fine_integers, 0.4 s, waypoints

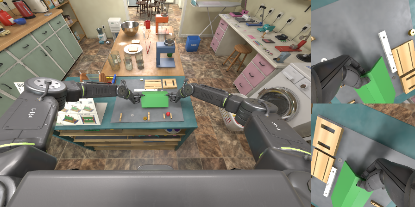R 606 -89 91, 32 89 -32, 1 -34 -94, 0, tips 12 31 104, 13 47 106, 6 38 52, -9 36 47, -18 35 43. L 599 95 91, 36 -87 -32, 2 -34 94, 0, tips 14 -30 104, 16 -46 106, 5 -38 53, -9 -36 47, -18 -35 43. Base. Head 0 55. Camera 128 0 680, 57 0 -82, 0 -100 0
60583,-8885,9078,-18958,2093,-3171,0,1223,3141,10440,1345,4659,10562,572,3827,5247,-850,3620,4696,-1812,3482,4257,59898,9524,9060,18964,2673,3436,0,1410,-3048,10432,1558,-4613,10554,536,-3773,5253,-871,-3595,4723,-1826,-3478,4262,0,0,0,-24,9605

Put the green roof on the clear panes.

64977,-9922,24007,-19206,3024,-2485,3,1630,4936,9745,1721,2854,9758,570,3770,5306,-866,3605,4670,-1764,3434,4298,65225,8890,23873,19130,3053,2378,0,1638,-4765,9767,1662,-2855,9743,537,-3775,5243,-851,-3581,4713,-1798,-3479,4258,1,-1,-1,-31,9604
